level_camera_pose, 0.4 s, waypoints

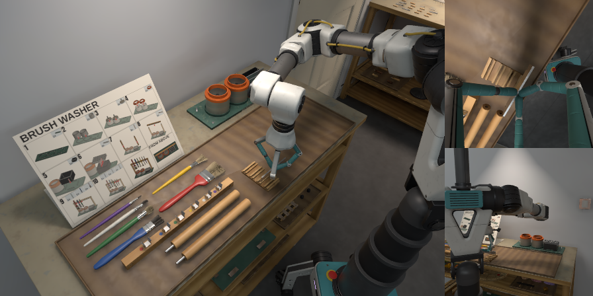R 174 796 662, 0 100 0, 70 0 -72, 3, tips 0 -10 167, 5 3 166, -6 4 166. Base. Camera 851, 1 72 70, 100 -2 0
R544699416500600500570500428003t500500500i500500500m500500500 B500500500

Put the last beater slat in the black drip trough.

R547694437501600499570498428000t500503498i496497498m504497498
